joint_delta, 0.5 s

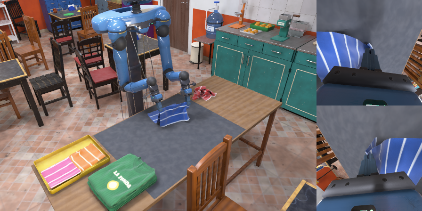R joints -11 -5 126 -6 -96 -77, 469 -163 951, 44 -3 -90, -90 6 -44, 3. L joints -19 12 105 -3 -99 -87, 536 69 938, 30 -6 -95, 92 -25 31, 3. Torso joints 721. Base. Camera 1600 -1104 1981, -64 52 -56, 65 76 -3

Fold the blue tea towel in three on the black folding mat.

R515584460508437482499 L506465600469488582497 B500500500
